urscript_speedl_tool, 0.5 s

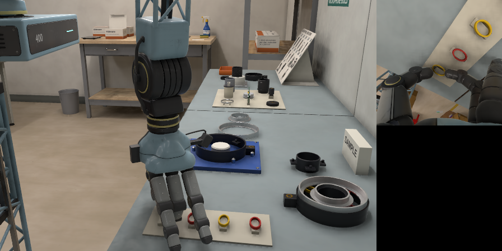R -47 396 629, 0 100 0, 40 0 -92, 24, tips 0 -25 159, 30 121 161, 0 22 160, -30 125 157. Base. Camera 413, 0 32 95, 100 1 0

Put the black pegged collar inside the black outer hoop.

speedl(in_tool([-0.010, 0.012, -0.016, 0.00, 0.00, 0.08]), a=5)
rq_move(239)
set_thumb([0.000, 0.004, -0.003])
set_index([0.000, -0.025, 0.021])
set_middle([0.000, -0.007, -0.004])
set_ring([0.000, -0.026, 0.021])
set_base([0.000, 0.000, 0.000])
